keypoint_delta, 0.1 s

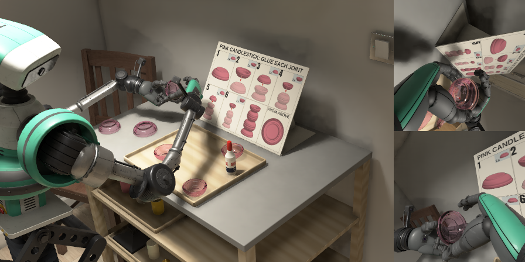R -147 826 1751, -63 34 70, 66 -24 71, 96, tips 15 -11 123, 24 100 126, 6 100 125, -10 41 61, -21 40 55. L -166 832 1765, 64 -34 -69, -61 -77 -18, 68, tips 14 -7 125, 23 -90 125, 7 -89 125, -10 -42 56, -22 -41 51. Base. Camera 1821, -5 50 87, 100 9 0

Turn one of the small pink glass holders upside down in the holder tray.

R515491482503499502497501496t500504501i500501500m500501500r500500502l500500501 L499500508502533483483508485t502484499i499509500m500511499r500500500l501501501 B500500500
